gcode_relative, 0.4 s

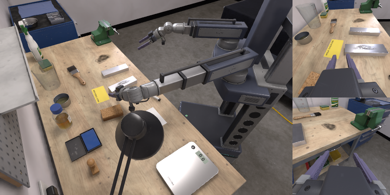R 668 -83 65, 81 11 -58, 14 -99 0, 80. L 696 425 64, 67 -47 -58, -57 -82 1, 32. Camera 377 1038 762, 14 -66 -74, -98 -21 0

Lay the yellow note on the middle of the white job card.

T1 G91 G1 X0.4 Y0.1 Z-0.3
T2 G91 G1 X75.1 Y-20.0 Z-7.5 A1.4 B1.9 C-4.8 S32.0
